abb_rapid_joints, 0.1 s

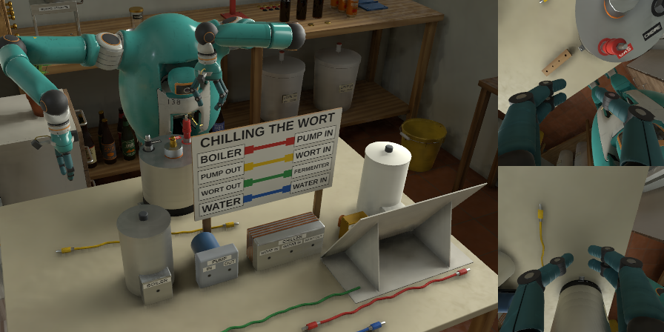R joints 79 98 -79 104 -78 77 18, 391 -453 973, 0 0 -100, -100 -9 0, 21, tips 0 -20 146, 12 19 147, -12 18 146. L joints 104 42 -64 113 -73 97 -35, 330 23 1091, 1 1 -100, -65 -76 -2, 43, tips 0 30 145, 12 -30 147, -12 -30 146. Torso joints 486. Base. Camera 1815 -510 1877, -76 35 -55, 40 91 2
T_ROB_R: MoveAbsJ [79.0,98.2,-79.2,104.4,-78.3,77.1,17.5], vmax, fine, tool0;
T_ROB_R: g_MoveTo 21.1;
T_ROB_R: Set_thumb [0.0,-19.9,145.5];
T_ROB_R: Set_index [11.5,18.5,147.0];
T_ROB_R: Set_middle [-11.5,18.1,146.2];
T_ROB_L: MoveAbsJ [104.1,42.0,-63.9,113.4,-73.5,97.3,-34.6], vmax, fine, tool0;
T_ROB_L: g_MoveTo 43.0;
T_ROB_L: Set_thumb [0.0,30.5,145.3];
T_ROB_L: Set_index [11.5,-29.7,146.6];
T_ROB_L: Set_middle [-11.5,-29.6,146.2];
Set_torso [486.4];
Set_base [0.0,0.0,0.0];

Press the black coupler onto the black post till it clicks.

T_ROB_R: MoveAbsJ [79.0,98.2,-79.2,104.5,-78.3,77.2,17.6], vmax, fine, tool0;
T_ROB_R: g_MoveTo 21.2;
T_ROB_R: Set_thumb [0.0,-20.1,145.5];
T_ROB_R: Set_index [11.5,18.6,146.9];
T_ROB_R: Set_middle [-11.5,18.2,146.2];
T_ROB_L: MoveAbsJ [99.8,50.4,-64.0,121.3,-74.1,95.8,-36.5], vmax, fine, tool0;
T_ROB_L: g_MoveTo 43.5;
T_ROB_L: Set_thumb [0.0,30.8,145.3];
T_ROB_L: Set_index [11.5,-30.4,146.3];
T_ROB_L: Set_middle [-11.5,-30.6,146.7];
Set_base [-0.1,0.0,0.0];
